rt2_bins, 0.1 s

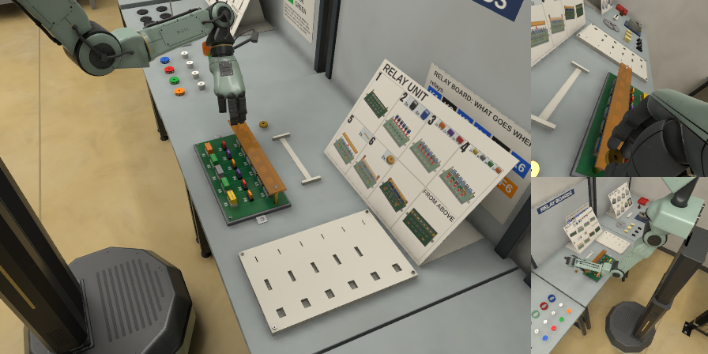R 548 20 90, 0 0 -100, -25 -97 0, 16, tips 19 38 148, 31 73 151, 8 74 150, -14 51 67. Base. Camera 228 -876 784, 30 64 -71, 91 -42 -1

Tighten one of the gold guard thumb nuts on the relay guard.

0 128 128 128 128 128 129 251 127 123 129 129 131 129 128 130 129 128 128 128 128 128 128
